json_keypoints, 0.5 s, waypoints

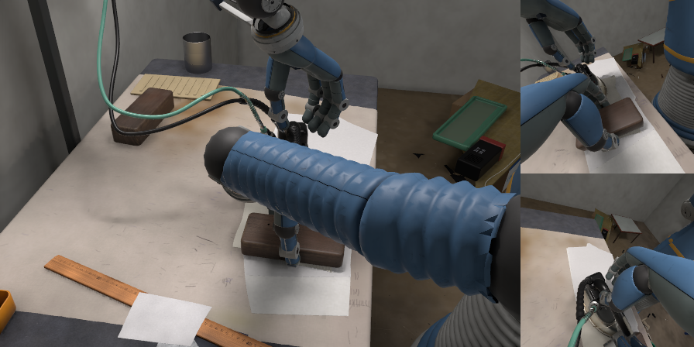R 653 -18 945, 13 8 -99, -68 -72 -14, 41, tips 33 65 194, 37 136 197, 8 128 198, -23 126 194. L 607 191 834, -18 -3 -98, -2 100 -2, 82, tips 26 -20 198, 37 -127 200, 7 -128 199, -22 -129 193. Camera 533 898 1497, 16 -79 -60, -98 -19 0
{"right": {"points": [637.0, -26.7, 1063.8, 673.5, 4.5, 949.6, 631.9, -39.7, 940.7], "thumb": [33.2, 64.8, 194.4], "index": [37.1, 135.9, 196.9], "middle": [8.0, 128.2, 198.3], "ring": [-23.1, 126.0, 193.5]}, "left": {"points": [628.0, 194.5, 951.8, 605.4, 242.0, 832.5, 607.7, 140.4, 835.0], "thumb": [26.5, -20.4, 198.0], "index": [36.7, -127.4, 199.8], "middle": [6.8, -128.4, 199.4], "ring": [-22.0, -129.1, 193.5]}}

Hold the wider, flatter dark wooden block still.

{"right": {"points": [610.2, -83.5, 1134.2, 647.9, -48.9, 1021.4, 613.2, -98.9, 1011.3], "thumb": [32.5, 64.9, 194.2], "index": [36.8, 136.8, 198.6], "middle": [7.0, 129.2, 199.3], "ring": [-21.9, 127.0, 193.5]}, "left": {"points": [627.4, 194.4, 952.0, 605.4, 234.4, 832.9, 607.2, 147.8, 835.0], "thumb": [27.3, -57.5, 192.0], "index": [36.4, -106.7, 197.3], "middle": [6.9, -116.6, 197.3], "ring": [-21.9, -124.5, 192.9]}}
